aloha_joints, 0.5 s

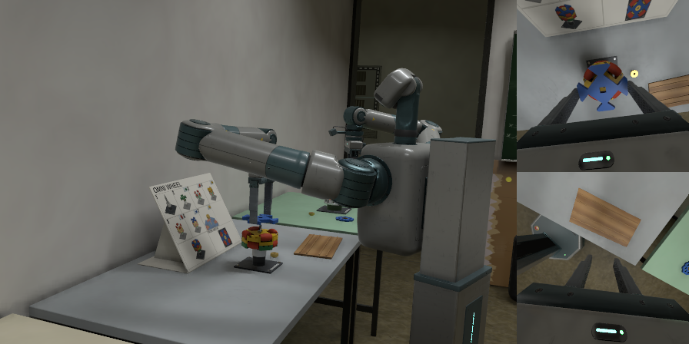R joints 118 64 -93 130 -66 99 -153, 421 -315 255, 0 0 -100, 66 -75 0, 52. L joints 104 34 -94 121 -78 87 -73, 489 120 171, 0 0 -100, 36 -93 0, 114. Torso joints 655. Base. Camera -627 1361 540, 67 -73 -13, -73 -68 4
[1.821, 0.601, -1.644, 2.117, -1.358, 1.526, -1.274, 0.89, 2.052, 1.110, -1.615, 2.274, -1.160, 1.725, -2.672, 0.41, 0.655, 0.000, 0.000, 0.000]

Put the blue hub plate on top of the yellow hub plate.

[1.807, 0.594, -1.650, 2.115, -1.375, 1.515, -1.279, 0.82, 2.053, 1.110, -1.615, 2.273, -1.159, 1.725, -2.673, 0.41, 0.655, 0.000, 0.000, -0.001]
